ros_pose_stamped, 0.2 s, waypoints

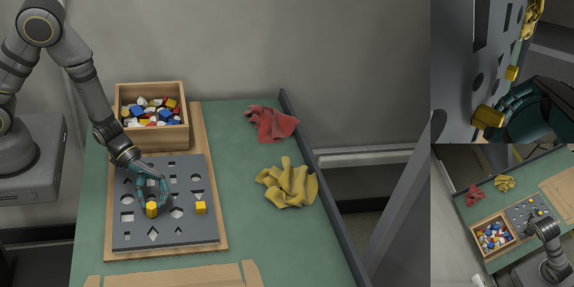R 412 -161 64, -5 -83 -55, 100 -5 -2, 22, tips 13 21 104, 17 56 106, 4 56 105. Base. Camera 421 -851 897, 15 72 -67, 99 -16 5
pose: {position: {x: 0.4123, y: -0.1611, z: 0.0638}, orientation: {x: 0.635, y: 0.611, z: -0.348, w: 0.319}}
gripper: {position: 0.0222}
thumb: {thumb_x: 0.0130, thumb_y: 0.0212, thumb_z: 0.1043}
index: {index_x: 0.0174, index_y: 0.0555, index_z: 0.1058}
middle: {middle_x: 0.0039, middle_y: 0.0564, middle_z: 0.1048}
base: {forward: 0.0000, left: 0.0000, turn_left: 0.000}

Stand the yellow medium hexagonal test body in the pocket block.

pose: {position: {x: 0.4128, y: -0.1611, z: 0.0565}, orientation: {x: 0.637, y: 0.610, z: -0.350, w: 0.315}}
gripper: {position: 0.0070}
thumb: {thumb_x: 0.0138, thumb_y: 0.0290, thumb_z: 0.1025}
index: {index_x: 0.0171, index_y: 0.0492, index_z: 0.1039}
middle: {middle_x: 0.0039, middle_y: 0.0543, middle_z: 0.1043}
